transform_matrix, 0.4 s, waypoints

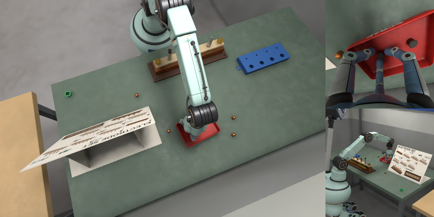R 603 47 21, 0 1 -100, 61 79 0, 26, tips 0 -21 147, 18 11 146, -19 10 147. Base. Camera 716 -91 760, -30 4 -95, 19 98 -2
matrix: -0.792 0.610 0.001 0.603 0.610 0.792 0.005 0.047 0.002 0.005 -1.000 0.021; gripper: 0.026; thumb: 0.000 -0.021 0.147; index: 0.018 0.011 0.146; middle: -0.019 0.010 0.147
base: 0.000 0.000 0.000

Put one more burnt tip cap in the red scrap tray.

matrix: -0.803 0.597 0.001 0.581 0.597 0.803 0.005 0.050 0.002 0.005 -1.000 0.069; gripper: 0.032; thumb: 0.000 -0.024 0.147; index: 0.021 0.012 0.146; middle: -0.021 0.012 0.146
